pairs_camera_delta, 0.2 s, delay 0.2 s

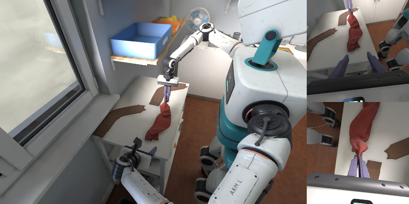R 90 -15 1026, -2 84 54, -96 -17 23, 6. L -30 227 758, 29 1 96, 93 22 -29, 70. Base. Camera 1545, -2 -75 -66

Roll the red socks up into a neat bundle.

R: position x=-4 y=+7 z=-7 rotation rx=+15.1 ry=+2.6 rz=-3.4 grip=-1 | L: position x=+0 y=+0 z=+0 | base forward=+0 left=+0 turn_left=+0.0
